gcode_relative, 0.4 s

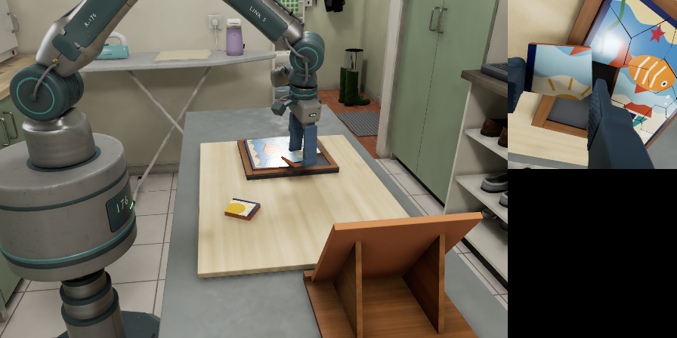R 608 90 933, -8 17 -98, -43 88 18, 68. Base. Camera 627 -900 1355, -12 89 -44, 99 12 -2

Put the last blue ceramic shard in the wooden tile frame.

G91 G1 X3.7 Y31.4 Z-5.1 A0.4 B-0.1 C-8.9 S62.1
